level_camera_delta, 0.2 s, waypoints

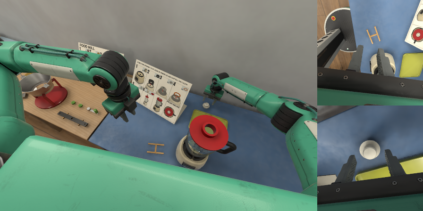R 359 703 535, 0 100 0, 85 0 -53, 58. L -112 401 238, 2 100 0, 60 -1 80, 28. Base. Head 12 54. Camera 1568, 0 82 58, 100 0 0

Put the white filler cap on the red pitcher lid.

R499504499 B500500500 E501500
